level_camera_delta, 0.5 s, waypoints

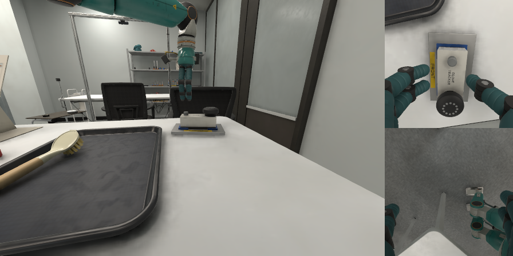R 474 -40 -110, 0 100 -1, -47 0 -88, 126, tips 0 -75 146, 12 74 147, -12 74 147. L -19 36 514, 0 100 0, 7 0 100, 47, tips 0 31 145, 12 -33 147, -12 -33 147. Base. Head 24 17. Camera 921, 0 30 95, 100 0 0

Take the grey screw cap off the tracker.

R500500500 L500503502501500500493t500498500i500506501m500506501 B500500500
